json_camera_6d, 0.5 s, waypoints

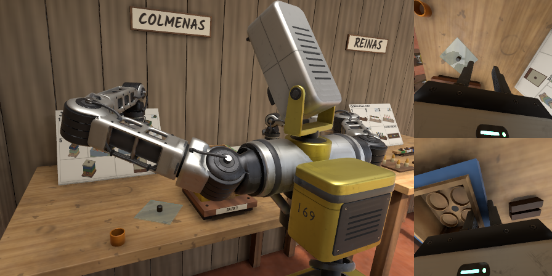R 287 122 1216, -4 97 25, 92 -7 40, 22. L -238 61 866, -4 97 25, -40 -25 88, 42. Base. Camera 1292, 4 -97 -25
{"right": {"position": [0.287, 0.122, 1.216], "rotation": [-0.399, -0.243, 0.884, 0.916, -0.068, 0.395], "gripper": 0.022}, "left": {"position": [-0.238, 0.061, 0.866], "rotation": [-0.917, 0.063, -0.394, -0.397, -0.247, 0.884], "gripper": 0.042}, "base": [0.000, 0.000, 0.000]}

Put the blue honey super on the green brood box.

{"right": {"position": [0.289, 0.032, 1.190], "rotation": [-0.399, -0.245, 0.883, 0.916, -0.066, 0.395], "gripper": 0.000}, "left": {"position": [-0.237, 0.061, 0.866], "rotation": [-0.917, 0.063, -0.394, -0.397, -0.247, 0.884], "gripper": 0.042}, "base": [0.000, 0.000, 0.000]}
